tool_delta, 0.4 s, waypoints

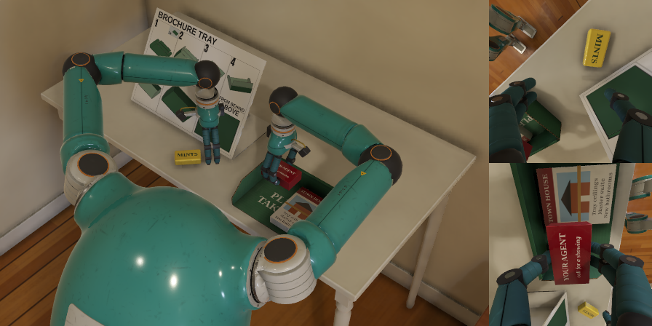R 90 1266 1243, 0 100 0, -64 0 -76, 48, tips 0 -33 145, 12 32 146, -12 32 147. L -100 1266 1349, 0 100 0, -15 0 99, 105, tips 0 62 146, 12 -60 147, -12 -61 147. Base. Camera 1369, 0 70 71, 100 0 0

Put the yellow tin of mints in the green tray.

R475505500500499500485t500529490i500476494m500475493 L557552501500500521501t500501500i500500500m500500500 B500500500
